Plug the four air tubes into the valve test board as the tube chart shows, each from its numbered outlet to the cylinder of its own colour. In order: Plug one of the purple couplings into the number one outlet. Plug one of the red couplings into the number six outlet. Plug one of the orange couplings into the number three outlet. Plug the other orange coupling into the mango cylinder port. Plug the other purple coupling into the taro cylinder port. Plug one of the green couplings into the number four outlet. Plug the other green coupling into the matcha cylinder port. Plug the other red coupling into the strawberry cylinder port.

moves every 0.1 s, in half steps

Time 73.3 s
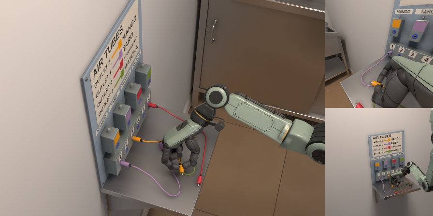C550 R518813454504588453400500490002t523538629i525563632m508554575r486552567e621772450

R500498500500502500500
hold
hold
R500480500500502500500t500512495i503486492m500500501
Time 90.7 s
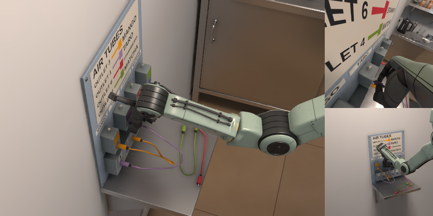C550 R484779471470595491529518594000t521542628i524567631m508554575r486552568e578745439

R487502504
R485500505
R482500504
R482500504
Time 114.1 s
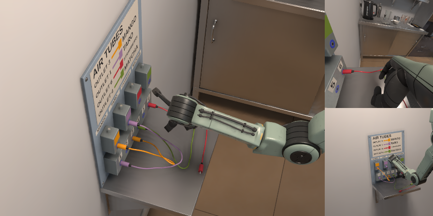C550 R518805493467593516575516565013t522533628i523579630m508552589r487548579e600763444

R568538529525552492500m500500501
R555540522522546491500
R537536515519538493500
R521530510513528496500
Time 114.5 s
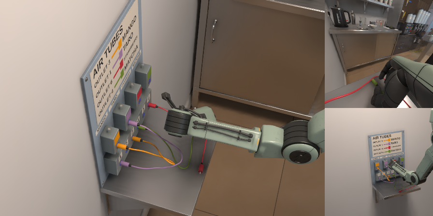C550 R530813499481589541593503537013t522534628i523579630m508552589r486548579e598762444

R512522505509518496500
R506512504504510498500
R504506500502506499500
hold
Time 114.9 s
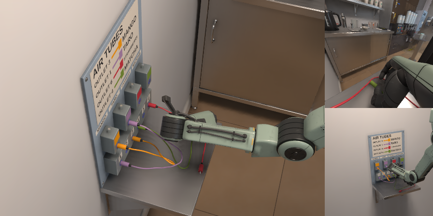C550 R532817500487587547596500528013t522534628i523579630m508552589r486548579e595760445

R500500500
hold
hold
R497508504
R495518507
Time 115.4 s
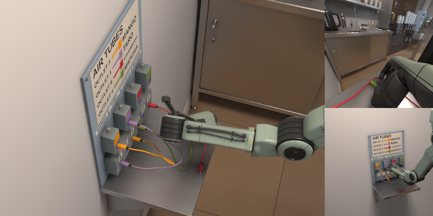C550 R532817501487587547596500528013t522534628i523579630m508552589r486548579e595759445

R495524509
R496524511498498501500
R499518512
R501512511
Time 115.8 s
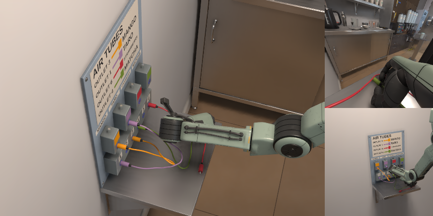C550 R531822503486588546596500528013t522534628i523579630m508552589r486548579e593758447

R500506509
R499504507
hold
hold
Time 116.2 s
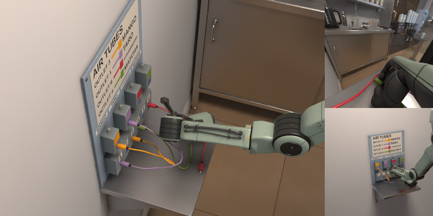C550 R531823504486588546596500528013t522534628i523579630m508552589r486548579e593757447

hold
R500504504t500503500i500497500
R501504506t500505500i501495500
hold
Ri501495500
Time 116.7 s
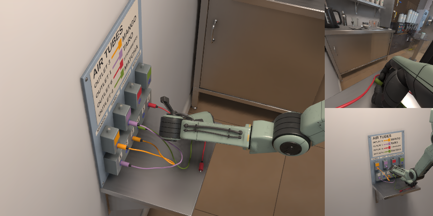C550 R531823505486588546596500528007t523538628i524575630m508552589r486548579e592757448

Ri500495500
Ri500495500
Rt499502500i500495500
Rt500498500i500499500
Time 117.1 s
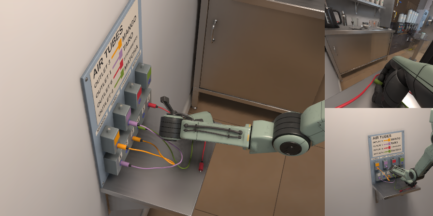C550 R531823505486588546596500528003t523539628i524570631m508552589r486548579e592757448

Rt500503499i501496498m500500499r500500499
Rt500507497i501493496m500499496r500500496
Rt501509497i502491496
Rt501508497m500500496r500500496
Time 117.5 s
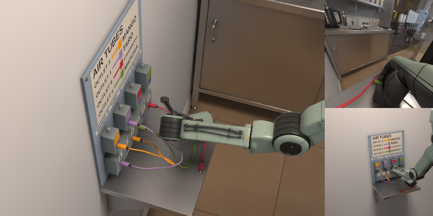C550 R532823505486588545596500528000t522540627i525568630m508552586r486548576e593757448

Rt501508497m500500496r500500497
Ri501492496m500500496r500500497
Rm500500496r500501497
Rt501508497m500500496r500501497
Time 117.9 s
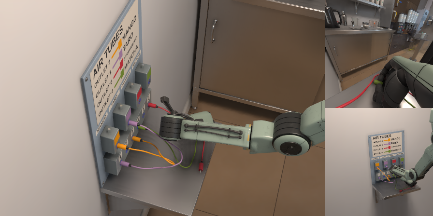C550 R531823505486588546596500529000t522541627i525567630m508552581r486549573e593757448

hold
Rt502510496i502490495m500501497r500501497
R500502496t503517493i504484491
R499500489t504522489i505479487m500502498r500501498
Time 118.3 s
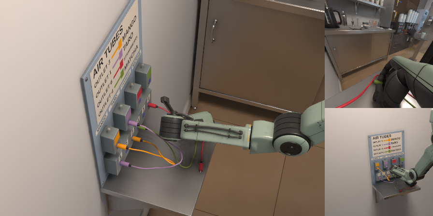C550 R531823505486588546596500528000t522541627i525567630m508552578r486550570e593757447

R496496484t504522488i505479486r500501499
R496490479t504522488i505478486m500501499r500501499
R496480478t503520490i504481488m500500499r500501498
R494472479501498502500t502516493i503484491m500501497r500501498
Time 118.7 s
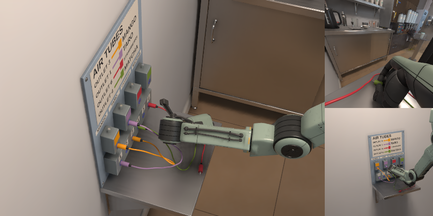C550 R531821501486588546596500529000t521542628i525567631m508554576r486551568e593758445

R493464486498488505500t502511495i502488493r500501498
R496458491497480508500i502489494m500500499
R497456495496474511500t503514493i502486492r500500501
R495452503497466513500t503516492i503484491m500499501r500500501
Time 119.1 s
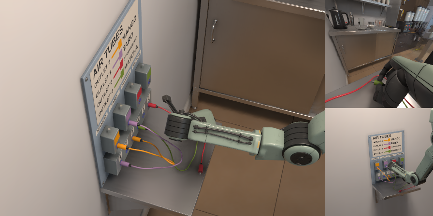C550 R529812498475588541591507541000t521542628i527567631m508554574r486552566e601764443

R494448510497462513500t504518490i501482488m500500501
R491442513496458511500t505521488i499481487m500500501
R485432519494450510500t506523486i502479485
R474426524491444509500
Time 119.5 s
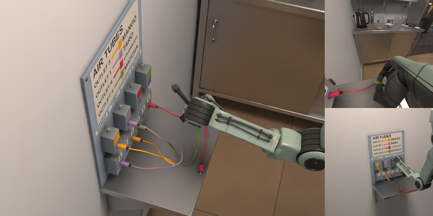C550 R526799500456586526572516568000t520542628i525567631m508554575r486552567e612769443

R465428528491444504500
R452434533489448501500
R434442537489454496500
R426456539491464495500t505521489i504480487
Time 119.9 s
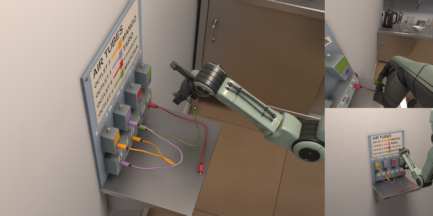C550 R515784506451587500540523589000t521542628i525567631m508554575r486552567e607766450

R433472536493478499500t505523487i504478485
R446484527496486500500
R462492519498492501500
R477496512
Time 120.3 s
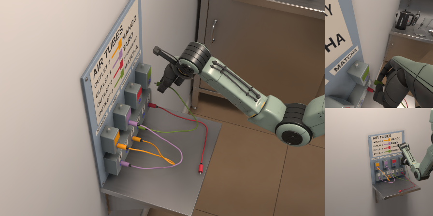C550 R502780512453587490529526592000t521542628i525567631m508554575r486552567e597758457

R487500504
R494500501500500500500t504520489i503481487
Rt504516492i503485491m500501499r500501499
Rt503512494i501489493m500501498
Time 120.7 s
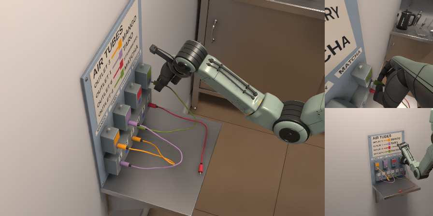C550 R501780512453588490528526592000t521542628i524567631m508554575r486552567e596757458

R500500500t503511495i502490494m500500499r500500499
Rm500499501r500499500
hold
R500500500498504496500
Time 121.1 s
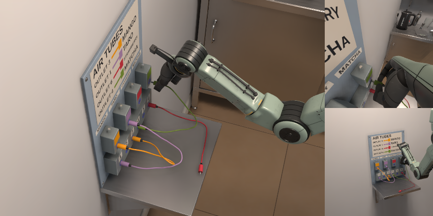C550 R501780512453587490528526592000t521542628i524567631m508554575r486552566e596757458

R499500498496508488500
R499498498495510485500
R499498498496510487500t503512494i503488493r500500501
R500500500497508490500t502511495i502489494
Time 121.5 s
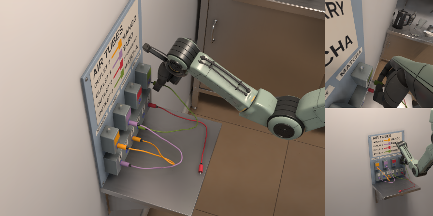C550 R501780512459591490536526590000t521542628i525567631m508554575r486552566e590753459

hold
Rt502511495
hold
hold
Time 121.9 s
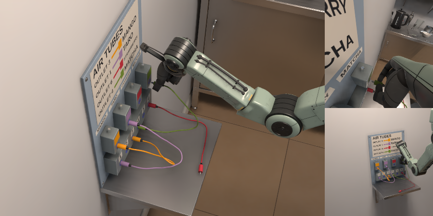C550 R501780512462592490539526588000t521542628i524567631m508554575r486552567e589752459

hold
R497500504502496508500
R496500504504492513500
R496500504504494509500t503512494i503488493
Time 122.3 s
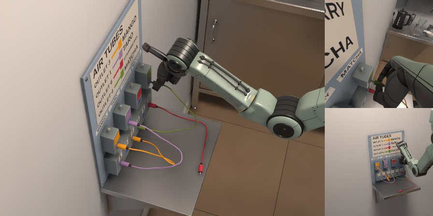C550 R500780513457590490535526590000t521542628i524567631m508554575r486552567e591754459

R495500503502498504500t502511495i502489494
R494500501
R492500502t502511495
R493498504t503512494i503488492
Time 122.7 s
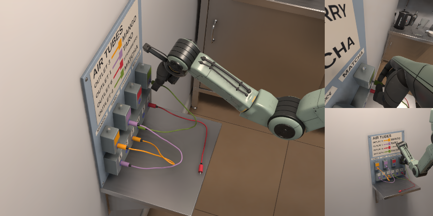C550 R499780513456589490534526590000t521542628i524567631m508554575r486552567e591754459

R493498504t503515493i503486491
R493500504t503517491i503484489
R490498503t503519490i502482488
Rt504521488i502480486
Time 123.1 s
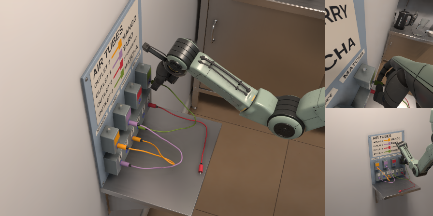C550 R498780513456589490534526590000t520542628i526567631m508554575r486552567e591753459

Rt505523487i503478484
R495500503
hold
Ri504478484
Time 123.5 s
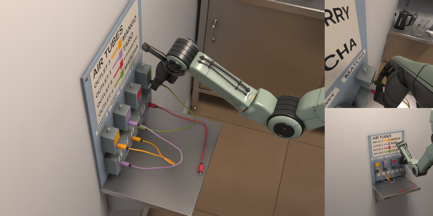C550 R498780513456589491534526590000t520542628i525567631m508554575r486552567e591753459

hold
R493498504
R491498504
R488498504
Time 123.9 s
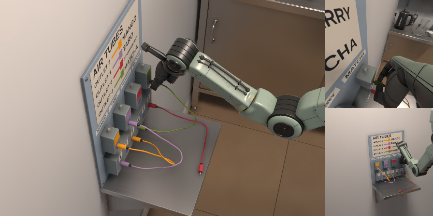C550 R498780513456589490534526590000t520542628i525567631m508554575r486552567e590753459

R487498504
R485498505
R483498506
R481498507
